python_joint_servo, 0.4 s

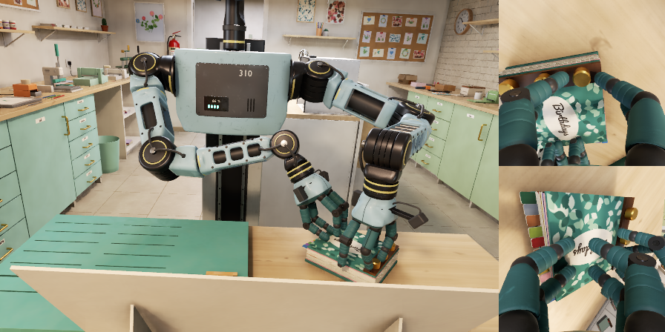R joints 44 -10 -75 88 20 -71 33, 390 248 59, 39 51 -76, 46 61 64, 14, tips 19 -15 131, 19 15 131, -19 15 131, -19 -15 131. L joints 58 57 -61 98 -107 93 -15, 483 293 59, 0 0 -100, 63 -78 0, 27, tips 18 21 131, 19 -22 131, -19 -56 131, -19 56 131. Torso joints 684. Base. Camera 1062 40 441, -94 2 -33, 0 100 4
right.servo_j([0.760, -0.178, -1.317, 1.534, 0.351, -1.247, 0.571])
right.gripper.move(0.014)
right.move_thumb(0.019, -0.015, 0.131)
right.move_index(0.019, 0.015, 0.131)
right.move_middle(-0.019, 0.015, 0.131)
right.move_ring(-0.019, -0.015, 0.131)
left.servo_j([1.006, 0.988, -1.073, 1.705, -1.863, 1.617, -0.256])
left.gripper.move(0.027)
left.move_thumb(0.018, 0.021, 0.131)
left.move_index(0.019, -0.022, 0.131)
left.move_middle(-0.019, -0.056, 0.131)
left.move_ring(-0.019, 0.056, 0.131)
torso.move(0.684)
base.move(0.000, 0.000, 0.000)

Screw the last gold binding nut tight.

right.servo_j([0.753, -0.179, -1.326, 1.507, 0.346, -1.227, 0.570])
right.gripper.move(0.027)
right.move_thumb(0.019, -0.028, 0.134)
right.move_middle(-0.019, 0.014, 0.131)
right.move_ring(-0.019, -0.036, 0.134)
left.servo_j([0.989, 0.924, -1.023, 1.643, -1.902, 1.651, 0.508])
left.gripper.move(0.026)
left.move_thumb(0.018, 0.022, 0.131)
torso.move(0.683)
